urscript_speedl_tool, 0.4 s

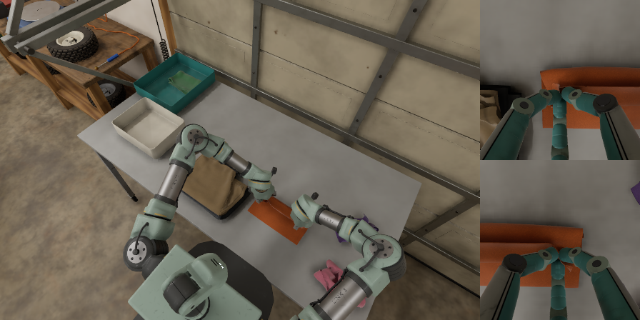R 252 1078 423, 14 97 20, 42 12 -90, 3, tips 0 -11 147, 7 3 147, -10 2 146. L 103 1077 538, 15 97 20, 98 -13 -12, 0, tips 0 11 147, 4 -4 147, -6 -4 146. Base. Camera 1959, 0 83 56, 100 0 0

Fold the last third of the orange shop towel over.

speedl(in_tool([-0.018, 0.007, 0.008, 0.02, 0.04, 0.00]), a=5) # right
rq_move(255) # right
set_thumb([0.000, 0.000, 0.000]) # right
set_index([0.000, 0.000, 0.000]) # right
set_middle([0.000, 0.000, 0.000]) # right
speedl(in_tool([-0.015, -0.009, 0.008, -0.01, 0.04, 0.00]), a=5) # left
rq_move(255) # left
set_thumb([0.000, 0.000, 0.000]) # left
set_index([0.000, 0.000, 0.000]) # left
set_middle([0.000, 0.000, 0.000]) # left
set_base([0.000, 0.000, 0.000])
